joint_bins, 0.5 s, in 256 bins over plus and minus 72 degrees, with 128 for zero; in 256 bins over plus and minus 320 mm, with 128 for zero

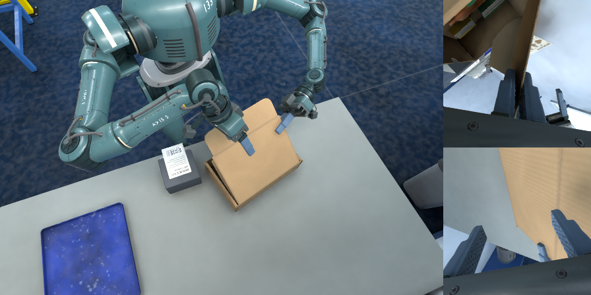R joints 87 35 -70 115 76 -89 -19, 460 -65 267, 38 24 -89, -91 -7 -41, 80. L joints 36 58 -52 109 130 -32 -127, 454 97 163, 28 -93 -22, 60 -1 80, 7. Torso joints 389. Base. Camera 679 -264 876, -35 23 -91, 56 83 -1

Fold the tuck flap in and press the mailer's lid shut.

142 93 114 103 135 114 147 186 128 128 128 128 128 128 127 1 129 128 128 128
